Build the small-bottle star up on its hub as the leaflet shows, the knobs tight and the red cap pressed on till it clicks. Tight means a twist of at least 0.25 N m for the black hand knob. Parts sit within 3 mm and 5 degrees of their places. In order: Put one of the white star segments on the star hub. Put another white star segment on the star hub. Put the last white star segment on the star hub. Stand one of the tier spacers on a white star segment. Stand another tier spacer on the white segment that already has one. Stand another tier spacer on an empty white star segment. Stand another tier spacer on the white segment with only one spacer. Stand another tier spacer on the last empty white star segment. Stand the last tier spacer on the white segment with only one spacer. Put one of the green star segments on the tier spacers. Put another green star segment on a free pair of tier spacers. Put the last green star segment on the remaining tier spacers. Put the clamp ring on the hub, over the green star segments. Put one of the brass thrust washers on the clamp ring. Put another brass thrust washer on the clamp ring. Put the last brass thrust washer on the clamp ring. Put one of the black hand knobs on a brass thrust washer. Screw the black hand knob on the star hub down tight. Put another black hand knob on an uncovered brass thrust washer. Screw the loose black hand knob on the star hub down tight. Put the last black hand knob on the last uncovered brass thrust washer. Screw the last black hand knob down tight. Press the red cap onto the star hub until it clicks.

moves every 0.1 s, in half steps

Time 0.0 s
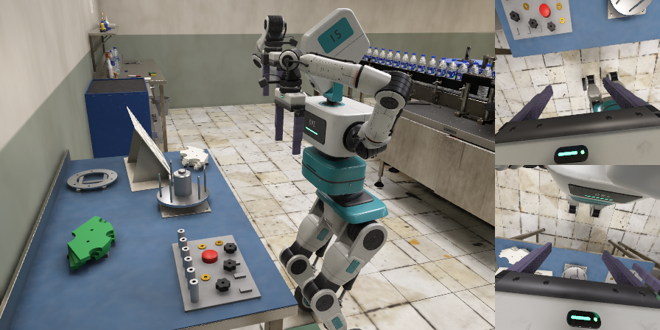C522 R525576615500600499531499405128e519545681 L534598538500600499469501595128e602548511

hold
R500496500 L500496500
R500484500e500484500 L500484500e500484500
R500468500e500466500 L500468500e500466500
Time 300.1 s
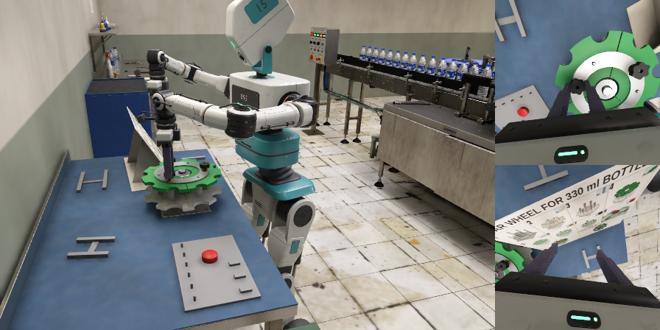C522 R404612668500600500514500599098e432571732 L434634559500600500505500600035e497574520

L500500500500616500500
L500500500500616500500e500502500
L500500500500616500500
L500500500500616500500e500498500
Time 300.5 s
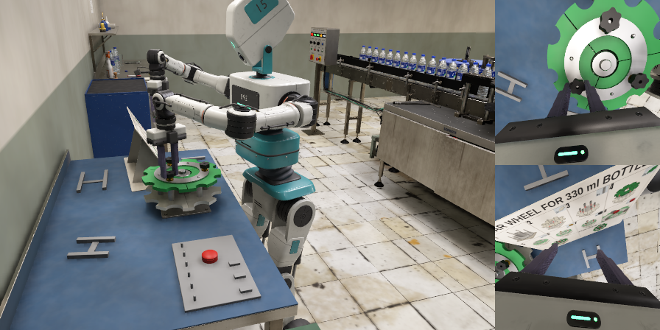C522 R404612668500600500515500599098e432571732 L434634559500600500580500560035e497575520

L500500500500616500500
L500500500500616500500
L500500500500616500500e500500500
L500500500500616500500
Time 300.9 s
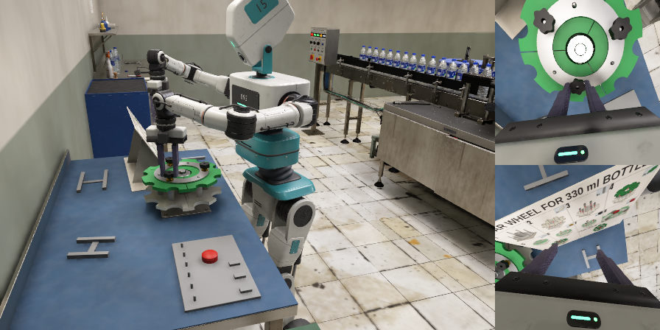C522 R404612668500600500514500599098e432571732 L434634559500600500597500477035e497575520

L500500500500616500500
L500500500500616500500
L500500500500616500500e500498500
L500500500500616500500
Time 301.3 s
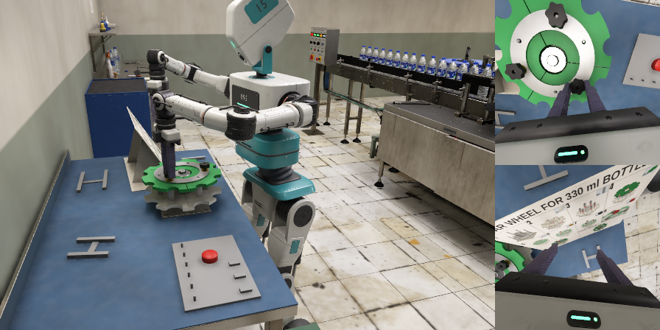C522 R404612668500600500515500599098e432571732 L434634559500600500555500416035e497575520

L500500500500616500500
L500500500500608500514
L500500500500568500500
L500500500500524500500
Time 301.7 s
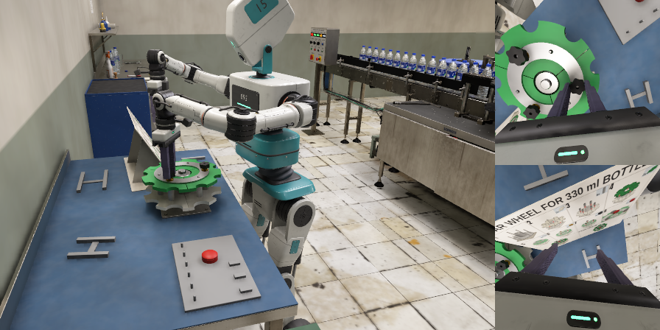C522 R404612668500600500515500599098e432571732 L434634559500600500478500403035e497576520

hold
hold
hold
L500500500500492500500
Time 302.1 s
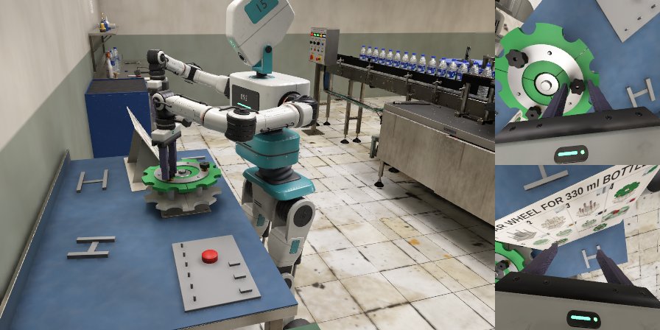C522 R404612668500600500515500599098e432571732 L434634559500600500474500404049e497576520

L500500500500452500500e500494500
L500500500500410500500
L500500500500392500500
L500502500500388500500e500496500
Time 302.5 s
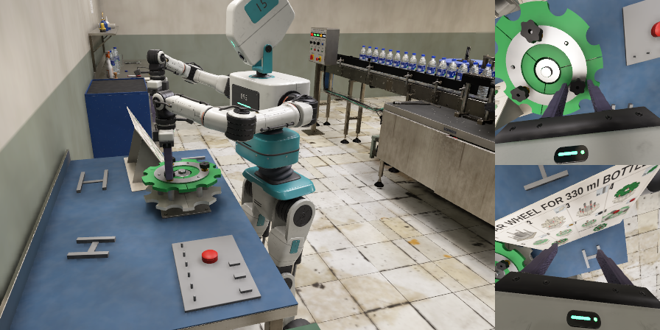C522 R404612668500600500514500599098e432571732 L434634559500600500528500404049e497576520

L500500500500386500500
L500498500500386500500
L500500500500386500500e498496502
L500500500500386500500
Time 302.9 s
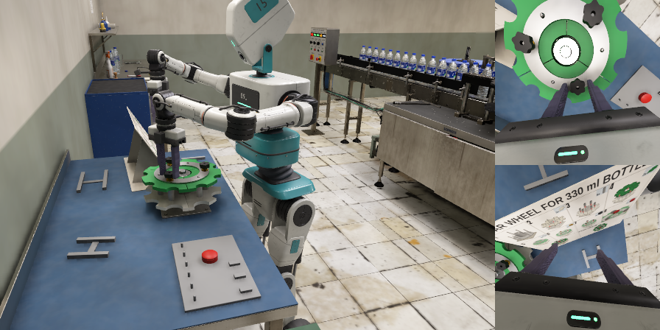C522 R404612668500600500514500599098e432571732 L434634559500600500591500459049e497575520

L500500500500388500500
L502502500500388500500e498496502
L500500500500386500500
L500498500500386500500
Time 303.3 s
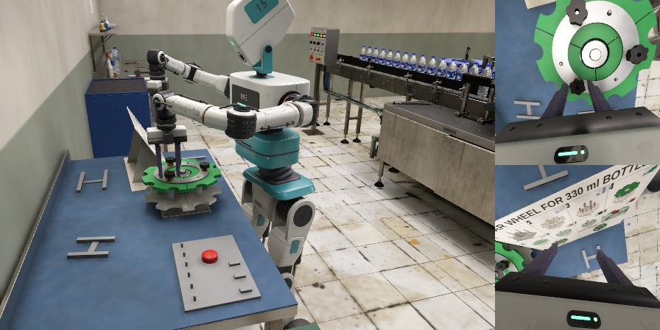C522 R404612668500600500515500599098e432571732 L434634559500600500591500541049e497574520

L500498500500386500500e502492500
L500502500500388500500
L500500500502388500500
L500500500502386500500
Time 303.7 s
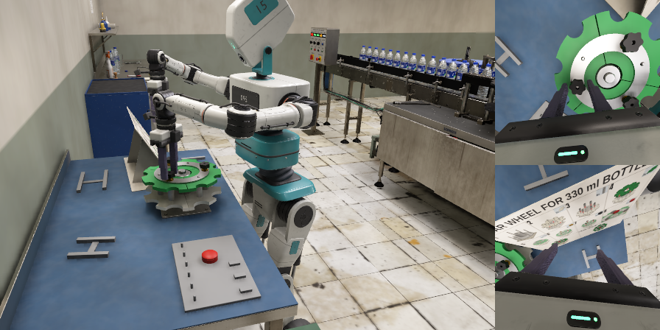C522 R404611668500600500515500599098e432572732 L434634559500600500529500596049e498574520

L500500500500386498500
L500500500500386498500e498492502
L500500500500388500500
L500500500500388500500
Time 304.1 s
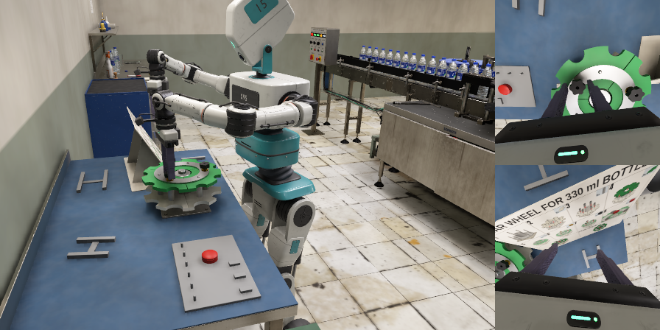C522 R404611668500600500515500599098e432571732 L434634559500600500456500590049e497573520

L502502500500386500500e500496500
L500500500500386500500
L500500500500388500500
L500500500500386500500e504492498
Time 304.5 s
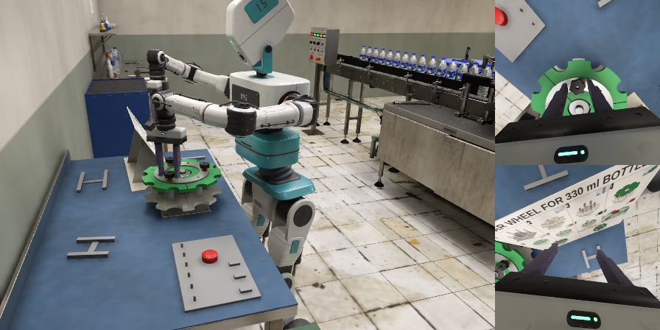C522 R404612668500600500514500599098e432571732 L434634559500600500401500515049e497573520

L500500500500386500500
L500498500500394502460
L500500502500434500460
L500500500500478500460
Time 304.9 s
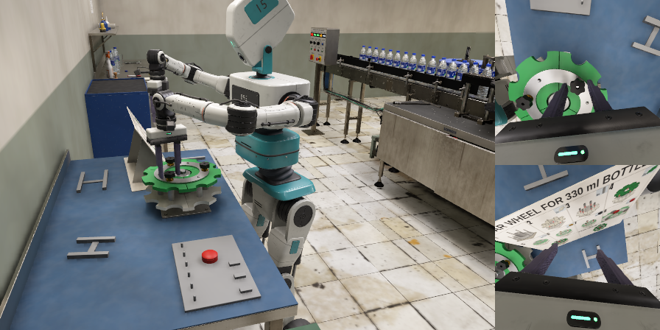C522 R404611668500600500515500599098e432571732 L434634559500600500415500447049e498571520

hold
L500500500500500500490
L500500500500500500490
L500500500500500500490
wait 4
L500500500500548500500
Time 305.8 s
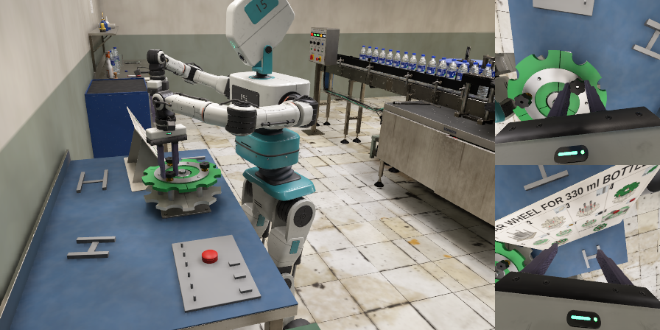C522 R404612668500600500515500599098e432571732 L434634559500600500416500446035e498571520

L500500500500598500500
L500500500500616500500e502502498
L500500500500616500500
L500500500500616500500
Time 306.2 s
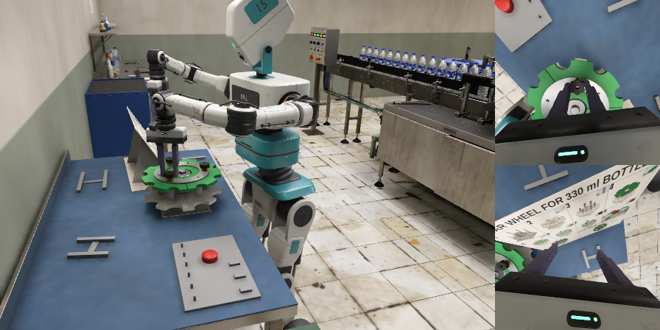C522 R404611668500600500514500599098e432571732 L434634559500600500401500511035e497572520

L500500500500618500500e500502500
L500500500500618500500
L500500500500616500500
L500500500500616500500
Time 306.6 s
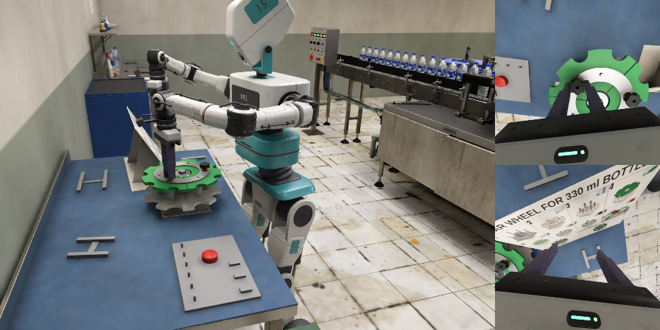C522 R404612668500600500514500599098e432571732 L434634559500600500455500589035e497574520

L500500500500618500500e500500500
L500500500500618500500
L500500500500616500500
L500500500500616500500e500500500
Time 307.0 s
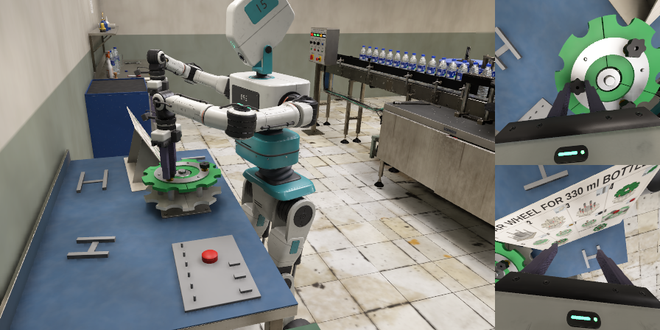C522 R404612668500600500515500599098e432571732 L434634559500600500540500592035e497574520

L500500500500616500500
L500500500500616500500
L500500500500618500500
L500500500500618500500e500500500
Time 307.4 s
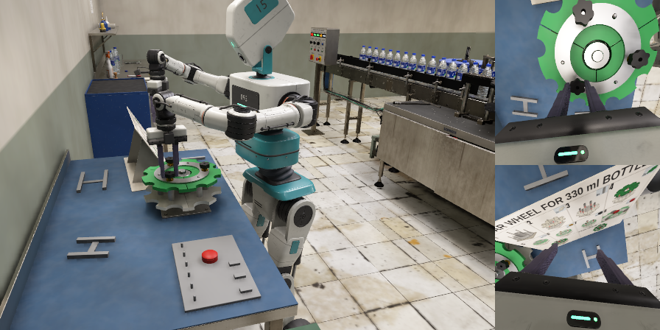C522 R404612668500600500515500599098e432572732 L434634559500600500596500528035e497575520

L500500500500616500500
L500500500500616500500
L500500500500616500500e500502500
L500500500500606500500
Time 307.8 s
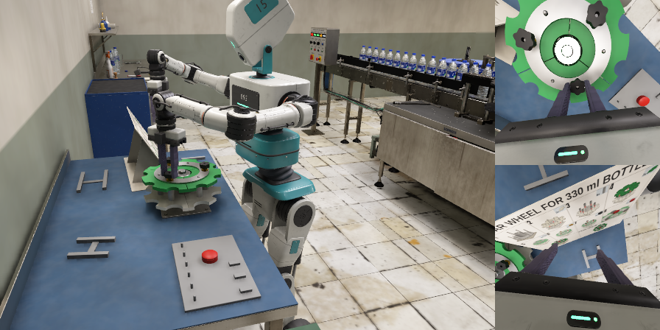C522 R404612668500600500514500599098e432571732 L434634559500600500589500454035e497575520

L500500500500592500500
L500500500500572500500
L500500500500554500500e498496502
L500500500500538500500
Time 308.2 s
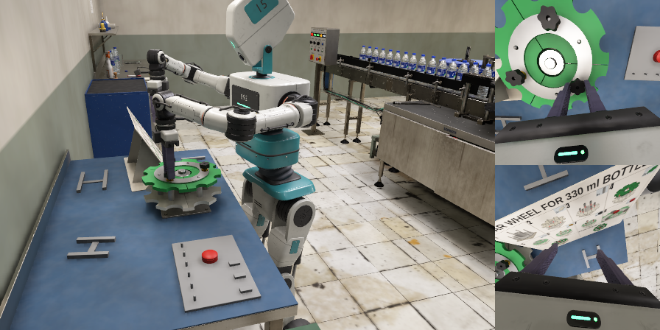C522 R404612668500600500515500599098e432571732 L434634559500600500546500411035e497576520

L500500500500526500500
L500500500500516500500
hold
hold
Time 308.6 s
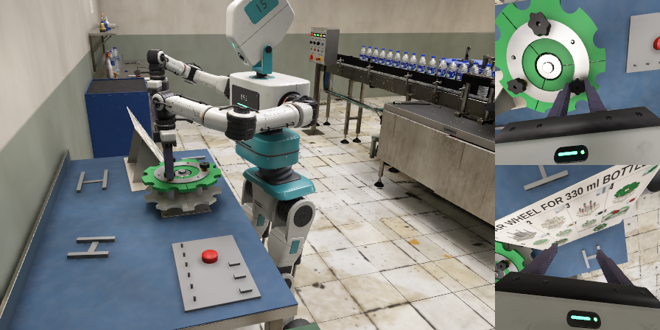C522 R404612668500600500515500599098e432571732 L434634559500600500532500405035e497576520

L500500500500504500516
hold
hold
hold
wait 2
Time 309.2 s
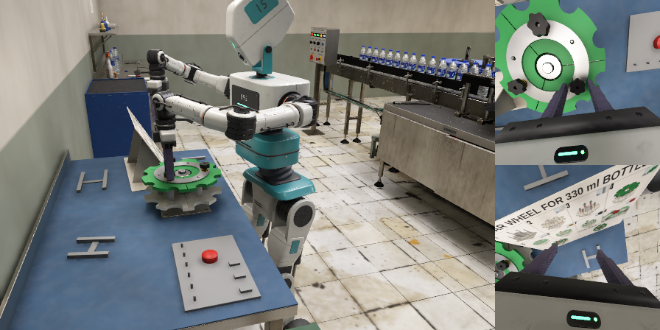C522 R404612668500600500515500599098e432571732 L434634559500600500531500405051e497576520

L500496500
L502480498
L505462490500498500511
L522450466500492500500
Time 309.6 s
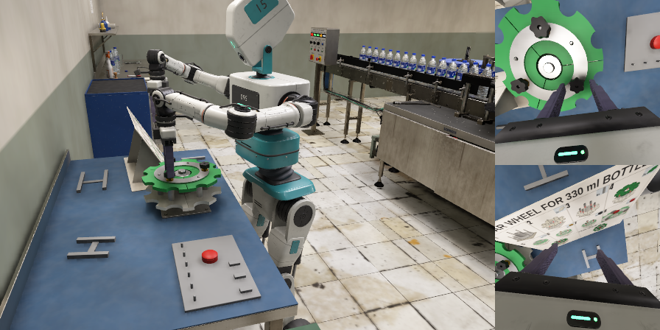C522 R404612668500600500515500599098e432571732 L435630558500600500531500405062e498574520

L539452434500484500500
L556478407500478500500e574490445
L566508390500474500500e586504443
L568532386500474500500e596518446
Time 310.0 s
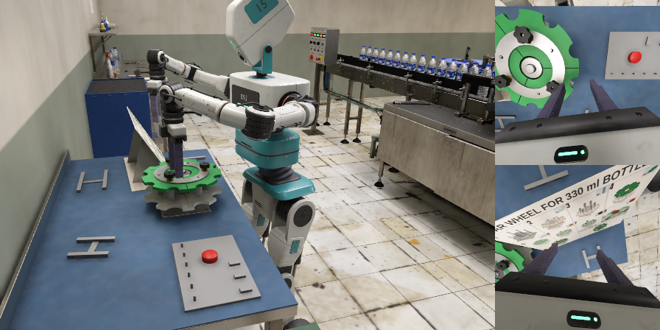C522 R404612668500600500514500599098e432571732 L446625540499600500545500411062e513572509

L566546388500478498500e593526455
L564554392500480498500e590524465
L563560396500480498500
L563564396498478500500
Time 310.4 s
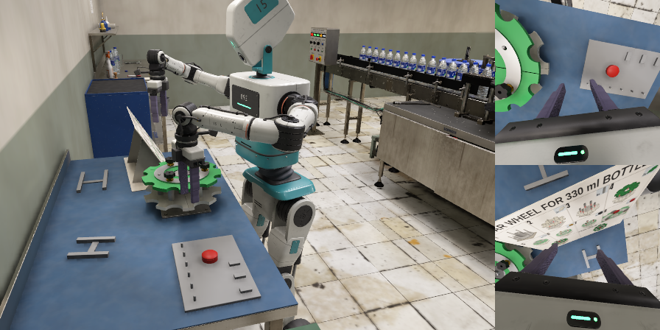C522 R404612668500600500515500599098e432571732 L460637516500600501559501420062e532578500

L561568398498478500500
L558572406500478500500
L553572413500480500500
L541564434498486500500
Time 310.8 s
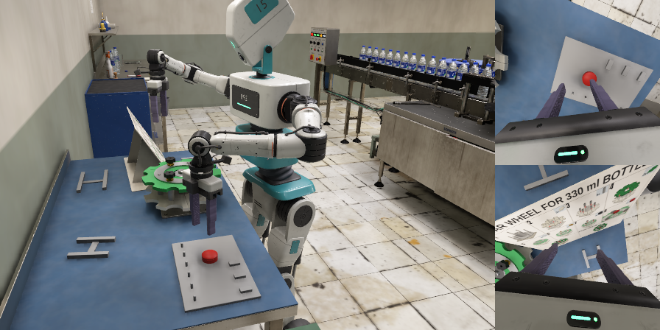C522 R404612668500600500515500599098e432571732 L472652495500600501572501430062e547583498

L527552455498492500500
L512536477
L503522492500498500500
hold
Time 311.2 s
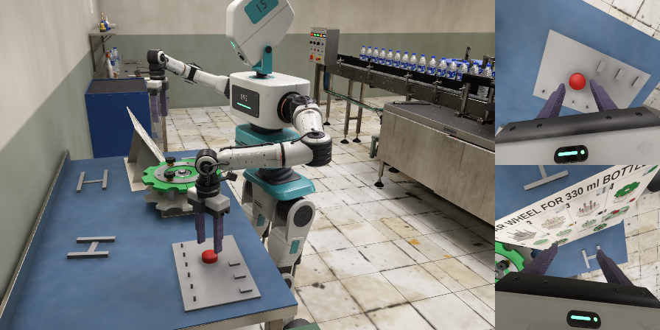C522 R404612668500600500515500599098e432571732 L476661488500600501574500433062e550586498

L498502502
hold
hold
hold
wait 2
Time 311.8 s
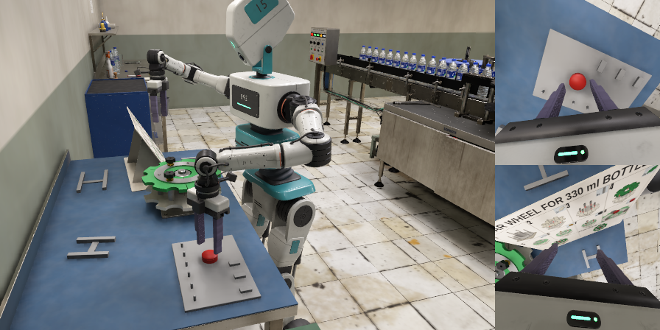C522 R404612668500600500515500599098e432571732 L476661489500600500574500433062e550586498

L502516500
L502530500
L502536500
L500530500e496500500
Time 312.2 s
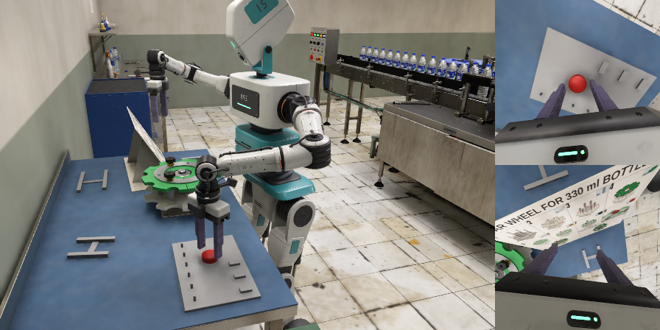C522 R404612668500600500515500599098e432571732 L476666489500600500574500433062e549588499

L500522500e498498500
L500512500498500502460
L502508500498500500460
L500502500500500500460
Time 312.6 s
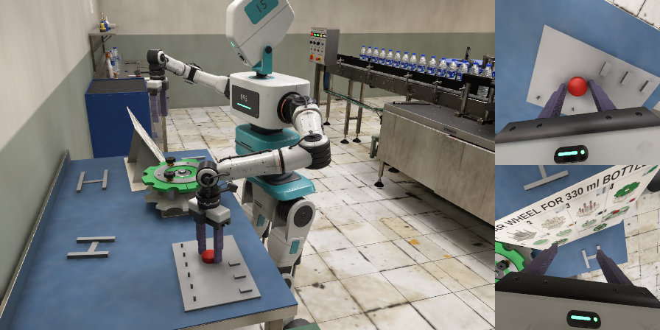C522 R404612668500600500515500599098e432572732 L476669489500600500574500433059e549588499

L500500500500500500460
L500500500500500500490
L500500500500500500490
L500500500500500500490
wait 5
L500480502
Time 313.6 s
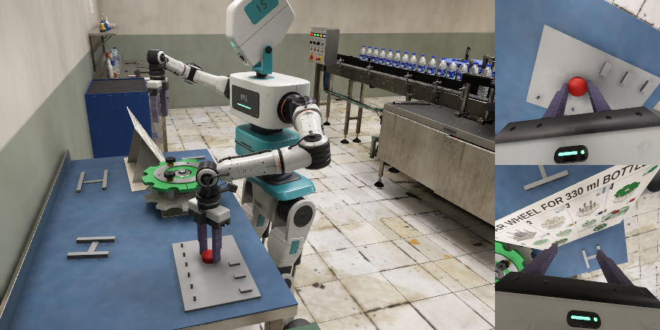C522 R404612668500600500515500599098e432572732 L476669489500600500574500433046e549588499

L497456508
L487428529
L478410554
L470408579
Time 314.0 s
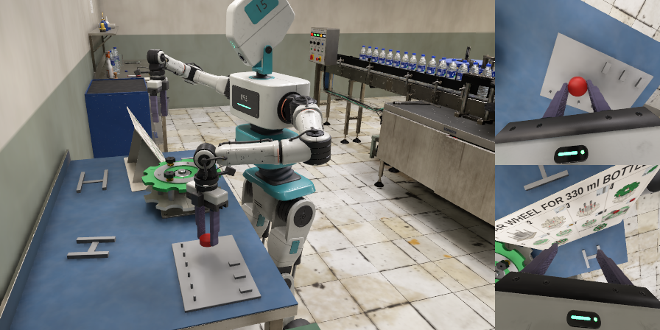C522 R404612668500600500515500599098e432572732 L474655495499600499574500433046e549584498

L462416597
L457426608e441474504
L456436612e433474507
Re502498502 L456446618e424476514
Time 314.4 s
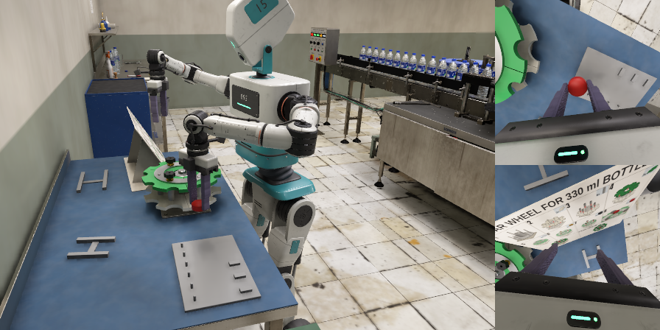C522 R404611668500600500515500599098e432571732 L465639518500600499574500433046e537579499

L453452622502498500500e415480521
L451458622e411478529
L451462622e403476540
L451470626e402482548
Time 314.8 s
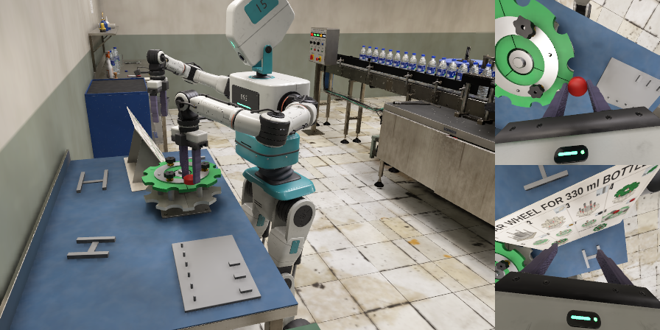C522 R404612668500600500515500599098e432571732 L455629544500600499575499434046e517574506

L451478626e403482558
L451490624e409488565
L454504616e419494568
L464520591e440502556
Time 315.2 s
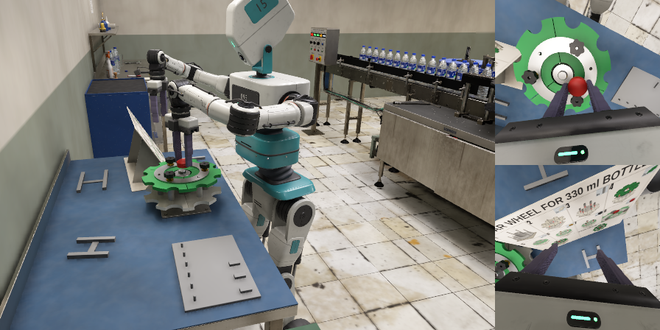C522 R404612668500600500515500599098e432571732 L444627571500600499575499434046e497571520

L478532558
L489532527
L495522508
L500512500
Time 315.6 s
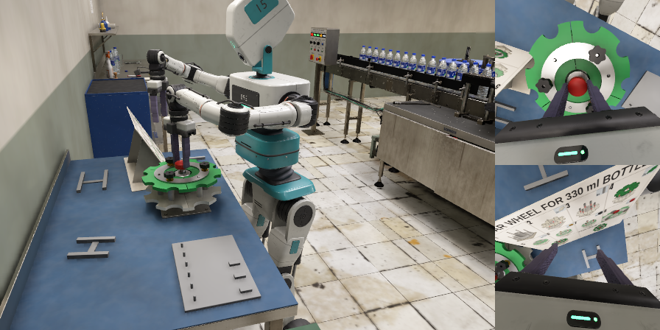C522 R404612668500600500515500599098e432571732 L441633579500600500575500434046e492573525

hold
hold
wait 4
L500508498
L500518498
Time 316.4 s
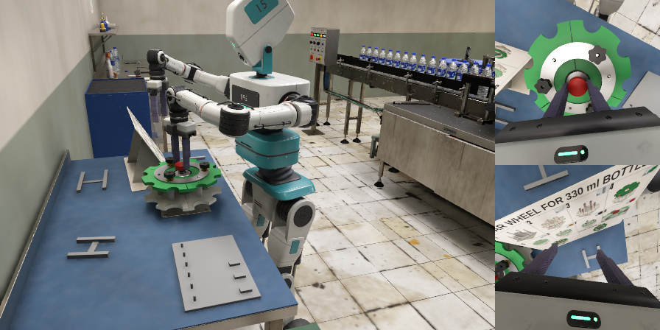C522 R404612668500600500515500599098e432571732 L441633579500600500575500434046e493574525

L500520500
L500518500
L500516500
L500514500
